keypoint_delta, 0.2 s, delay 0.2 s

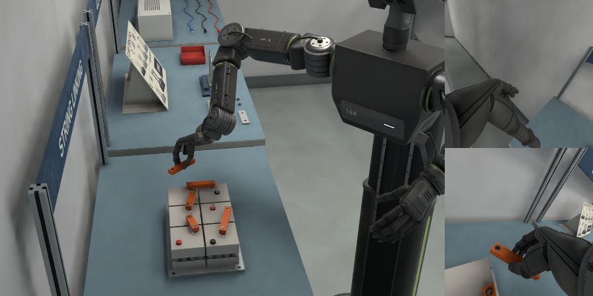R -147 965 1535, -26 94 -22, -74 -5 67, 14, tips 13 25 104, 20 52 105, 6 52 105, -8 35 48, -18 35 43. L 297 716 937, -72 64 28, 31 -6 95, 81, tips 13 10 103, 18 -89 104, 3 -89 105, -11 -90 102, -24 -88 86. Base. Camera 1112, -1 51 86, 100 2 0

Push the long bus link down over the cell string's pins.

R547496442514498495528500464t500507498i500496499m499497499r500501499l500500500 L500500500500500500500500500 B500500500
